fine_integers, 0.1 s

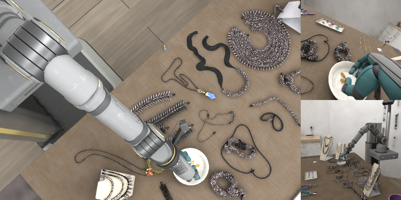R 172 -554 38, 33 -8 -94, -24 -97 0, 3, tips 14 28 91, 15 51 92, 6 37 62. Camera 113 -455 974, 10 11 -99, 73 -68 0
17244,-55403,3830,30282,-3724,5375,325,1446,2794,9078,1531,5092,9224,567,3667,6165

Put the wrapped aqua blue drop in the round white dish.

19292,-51689,8002,30603,-1612,5942,365,1436,2803,9077,1528,5094,9218,567,3676,6094
